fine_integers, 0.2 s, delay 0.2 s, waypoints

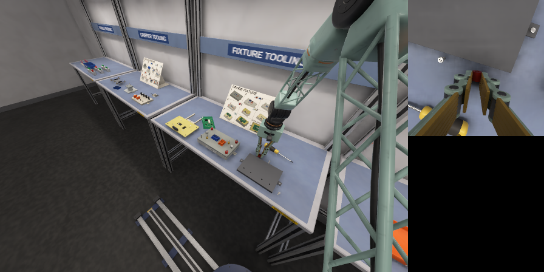R 749 161 885, 0 -1 -100, 11 99 -1, 16. Camera 55 246 1590, 66 32 -68, 43 -90 0
74866,16090,88488,1669,31363,-97,1556

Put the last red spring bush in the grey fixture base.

74761,16053,88985,1682,31397,-53,886
